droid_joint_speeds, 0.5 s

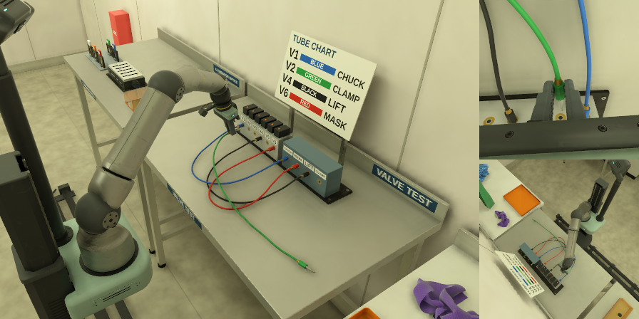R joints -18 44 17 74 -24 51 40, 647 298 79, 26 1 -97, -3 100 0, 13. Torso joints 476. Base. Camera -93 -887 907, 45 69 -57, 83 -55 0

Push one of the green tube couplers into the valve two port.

[-0.01, 0.15, -0.03, -0.25, 0.00, 0.09, -0.02, 1.00, 0.000, 0.000, 0.000, 0.000]
